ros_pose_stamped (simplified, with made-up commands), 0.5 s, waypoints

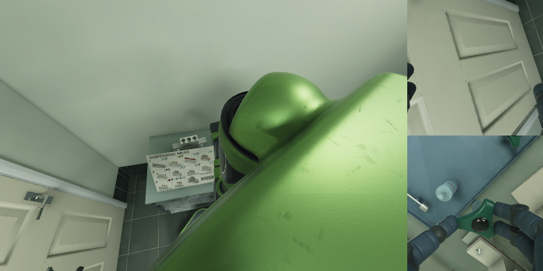R 322 -564 172, -1 -1 -100, -17 99 -1, 36, tips 0 -26 144, 12 26 147, -12 27 146. L 427 422 208, 68 18 -71, -68 -18 -71, 126, tips 0 75 145, 12 -74 147, -12 -74 147. Base. Head -52 55. Camera 76 -57 1014, 35 -45 -82, -79 -61 0
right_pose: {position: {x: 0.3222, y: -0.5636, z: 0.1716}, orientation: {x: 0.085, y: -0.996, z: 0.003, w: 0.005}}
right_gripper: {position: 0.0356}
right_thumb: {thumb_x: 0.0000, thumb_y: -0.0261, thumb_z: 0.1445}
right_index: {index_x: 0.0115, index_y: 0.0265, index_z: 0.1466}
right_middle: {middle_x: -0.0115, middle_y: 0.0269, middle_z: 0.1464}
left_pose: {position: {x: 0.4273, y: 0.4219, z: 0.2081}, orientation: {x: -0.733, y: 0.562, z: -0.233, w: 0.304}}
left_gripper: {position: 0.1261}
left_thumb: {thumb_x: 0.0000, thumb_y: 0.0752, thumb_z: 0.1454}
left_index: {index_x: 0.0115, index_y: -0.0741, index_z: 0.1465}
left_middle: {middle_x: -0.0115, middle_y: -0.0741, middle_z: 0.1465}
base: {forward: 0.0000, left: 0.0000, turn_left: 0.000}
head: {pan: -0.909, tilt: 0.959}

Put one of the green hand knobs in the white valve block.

right_pose: {position: {x: 0.4170, y: -0.5565, z: 0.1701}, orientation: {x: 0.196, y: -0.981, z: -0.004, w: -0.004}}
right_gripper: {position: 0.0211}
right_thumb: {thumb_x: 0.0000, thumb_y: -0.0012, thumb_z: 0.1348}
right_index: {index_x: 0.0115, index_y: 0.0036, index_z: 0.1387}
right_middle: {middle_x: -0.0115, middle_y: 0.0064, middle_z: 0.1399}
left_pose: {position: {x: 0.4271, y: 0.4220, z: 0.2082}, orientation: {x: -0.732, y: 0.562, z: -0.234, w: 0.306}}
base: {forward: 0.0000, left: -0.0002, turn_left: 0.001}
head: {pan: -0.907, tilt: 0.959}
